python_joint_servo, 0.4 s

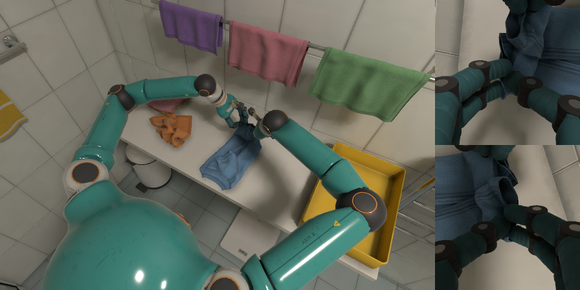R joints 123 57 -84 100 -95 56 -96, 608 -12 958, 43 37 -82, 90 -24 36, 0, tips 0 -6 144, 12 5 145, -12 8 146. L joints 104 60 -59 99 -96 67 -116, 615 65 958, 38 -42 -82, -92 -11 -37, 0, tips 0 6 144, 12 -5 145, -12 -8 146. Torso joints 385. Base. Camera 35 -254 1667, 48 37 -79, 58 -81 -2
right.servo_j([2.142, 0.995, -1.459, 1.737, -1.660, 0.969, -1.669])
right.gripper.move(0.000)
right.move_thumb(0.000, -0.006, 0.144)
right.move_index(0.012, 0.005, 0.145)
right.move_middle(-0.012, 0.008, 0.146)
left.servo_j([1.809, 1.053, -1.023, 1.721, -1.683, 1.175, -2.020])
left.gripper.move(0.000)
left.move_thumb(0.000, 0.006, 0.144)
left.move_index(0.012, -0.005, 0.145)
left.move_middle(-0.012, -0.008, 0.146)
torso.move(0.385)
base.move(0.000, 0.000, 0.000)

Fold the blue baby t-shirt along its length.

right.servo_j([2.202, 1.044, -1.472, 1.874, -1.667, 0.992, -1.559])
right.move_thumb(0.000, -0.004, 0.143)
right.move_index(0.012, 0.006, 0.145)
right.move_middle(-0.012, 0.006, 0.144)
left.servo_j([1.817, 1.120, -0.996, 1.870, -1.674, 1.207, -1.922])
left.move_thumb(0.000, 0.004, 0.143)
left.move_index(0.012, -0.004, 0.145)
left.move_middle(-0.012, -0.005, 0.145)
torso.move(0.382)
